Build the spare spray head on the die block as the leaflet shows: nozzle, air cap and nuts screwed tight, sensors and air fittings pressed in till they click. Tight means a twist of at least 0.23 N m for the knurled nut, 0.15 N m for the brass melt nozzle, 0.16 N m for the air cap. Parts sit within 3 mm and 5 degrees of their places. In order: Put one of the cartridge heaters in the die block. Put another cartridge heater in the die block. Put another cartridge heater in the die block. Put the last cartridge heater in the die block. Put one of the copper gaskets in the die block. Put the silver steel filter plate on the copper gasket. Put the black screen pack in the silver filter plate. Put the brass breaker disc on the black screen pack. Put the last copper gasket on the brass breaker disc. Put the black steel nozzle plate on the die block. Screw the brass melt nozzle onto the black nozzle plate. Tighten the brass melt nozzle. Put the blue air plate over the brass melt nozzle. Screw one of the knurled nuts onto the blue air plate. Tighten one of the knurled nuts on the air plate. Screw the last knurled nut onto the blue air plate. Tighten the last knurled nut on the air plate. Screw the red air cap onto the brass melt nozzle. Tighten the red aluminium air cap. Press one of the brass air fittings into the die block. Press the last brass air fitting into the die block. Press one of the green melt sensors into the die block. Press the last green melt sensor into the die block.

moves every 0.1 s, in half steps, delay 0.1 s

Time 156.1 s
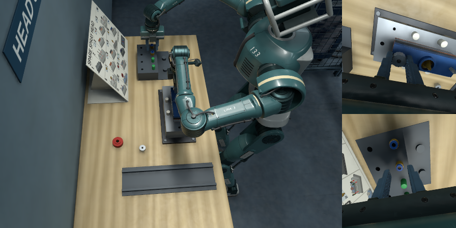C556 R489771529499600500600501510035e548706574 L518763460500600498490498401027e528715386

L500500497498626501500e499488498
L500502497498624501500
L499502498497624500500
L499502498497624500500
L499502498498626501500e499486498
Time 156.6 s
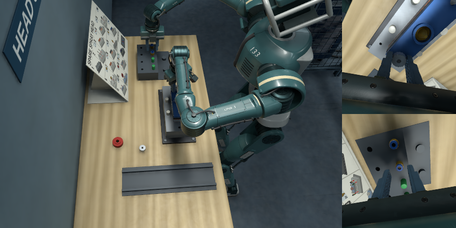C556 R489771529499600500600501510035e548706574 L517763460498600499406498466027e527713386

L499502498498624501500
L499502498498624501500
L499502498498624501500
L499502498498624501500
L499502498498624501500e498490501
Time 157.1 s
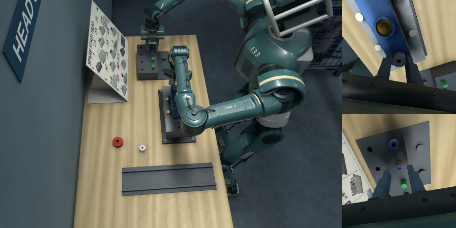C556 R489771529499600500600501510035e548706574 L517763460498600501428498570027e527711386

L499502498498624501500
L499502498500624500500
L499502498500624500500
L499502498500626500500e500492497
L499502498500624500500
